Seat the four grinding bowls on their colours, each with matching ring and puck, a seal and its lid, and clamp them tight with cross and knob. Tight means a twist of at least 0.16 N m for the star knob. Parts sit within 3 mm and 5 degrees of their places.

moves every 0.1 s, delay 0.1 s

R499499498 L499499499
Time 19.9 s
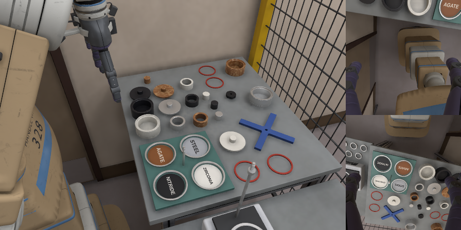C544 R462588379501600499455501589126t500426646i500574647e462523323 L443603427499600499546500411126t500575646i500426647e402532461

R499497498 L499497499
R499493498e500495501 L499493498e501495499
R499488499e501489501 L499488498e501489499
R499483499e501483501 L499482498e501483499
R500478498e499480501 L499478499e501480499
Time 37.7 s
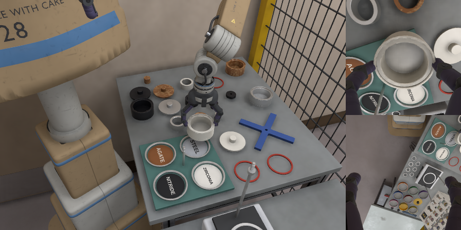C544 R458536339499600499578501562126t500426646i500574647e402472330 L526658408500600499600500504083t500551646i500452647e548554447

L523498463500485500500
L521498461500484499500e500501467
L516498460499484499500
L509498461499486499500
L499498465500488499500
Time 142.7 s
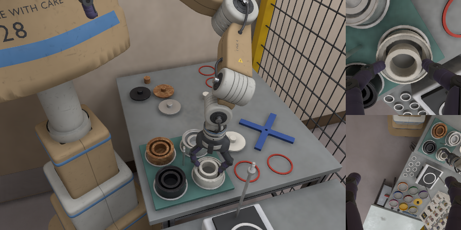C544 R457536339499600499578501562126t500426646i500574647e402472330 L528666371499600499595500469054t500536646i500465647e539567416

Lt500502500
hold
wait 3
L499495501t500495500i500505500
L499491501
L499485502t500495500i500505500
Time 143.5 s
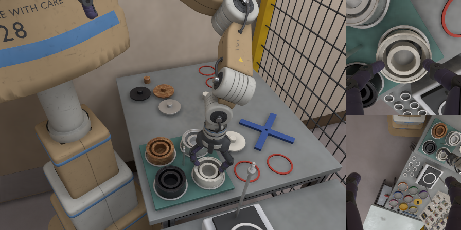C544 R457536339499600499578501562126t500426646i500574647e402472330 L528665371499600499595500469056t500536646i500464647e539567416

L499482504t500498500
L500483513500498500500t500495499i500508498
L502486524500495500500t500498500i500503500
L505491533501494500500t500495499i500508499
L508494539501493500500t500501501i500498501
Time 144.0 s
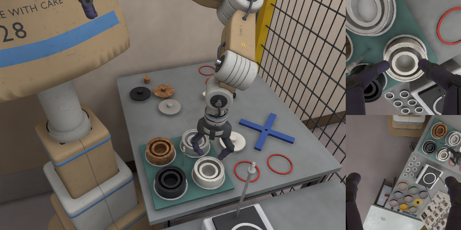C544 R457536339499600499578501562126t500426646i500574647e402472330 L529657378500600499596500473043t500531646i500471646e543564423

L508496545500491500500
L508498548500489500500
L506500551500488500500t500501500
L504500550500487501500
L502500552500486501500
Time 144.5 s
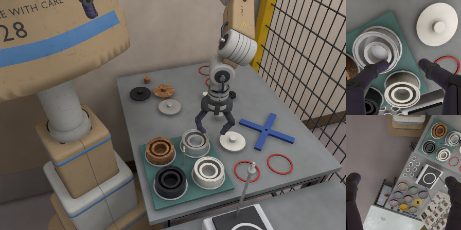C544 R457536339499600499578501562126t500426646i500574647e402472330 L534657402500600499600500491045t500532646i500470647e546560445

L501500553500485500500
L501500551500484500500
L501499549500484500500
L501499550500484500500
L500499550500485500500
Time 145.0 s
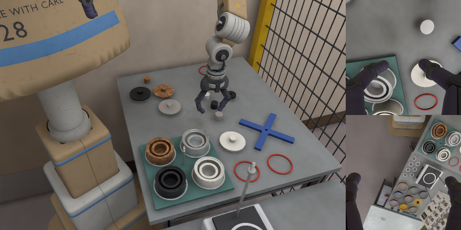C544 R457536339499600499578501562126t500426646i500574647e402472330 L536658428500600499598500519045t500532646i500470647e543551468

L500499550500485500500
L500500548500485500500
L500501546500486500500
L501501543500487500500
L500500539500488500500
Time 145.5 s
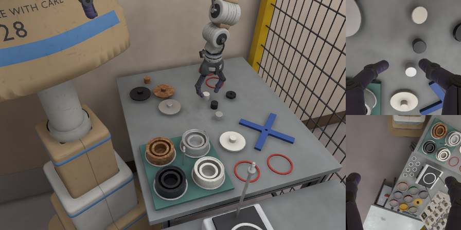C544 R457536339499600499578501562126t500426646i500574647e402472330 L537659453500600500590500544046t500532646i500470647e537540481

L499500535500489500500
L499504531500491500500
L499510524499493499500
L499515516500495499500
L498517508
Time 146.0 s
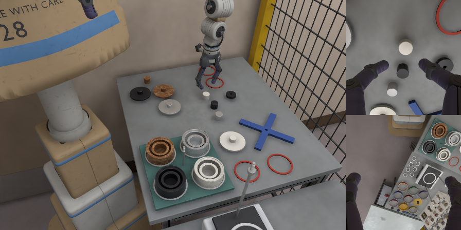C544 R457536339499600499578501562126t500426646i500574647e402472330 L538662469500600499581500559046t500532646i500470647e535536484

L498515503500499500500
L498512500
L498508500
L498505500
L499502500
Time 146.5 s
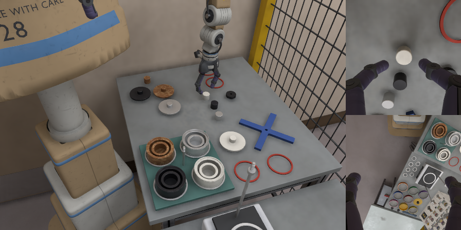C544 R457536339499600499578501562126t500426646i500574647e402472330 L537669471500600499580500560046t500532646i500470647e536542482

hold
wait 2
L499502501
L499505502
L498508501
L498509500
